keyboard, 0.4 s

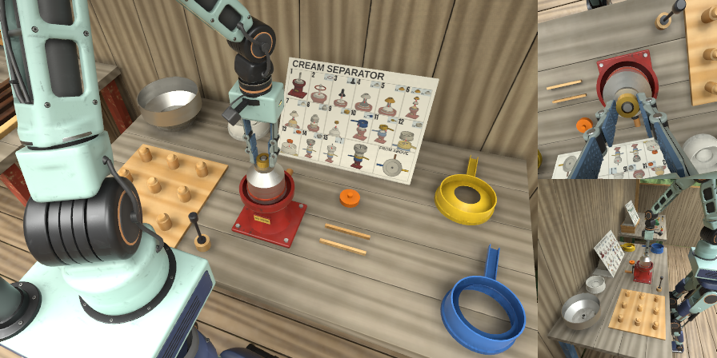R -52 581 611, 0 100 0, -94 0 33, 33. Base. Camera 815, -5 73 68, 100 7 0

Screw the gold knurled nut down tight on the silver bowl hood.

> s1 e18 x13
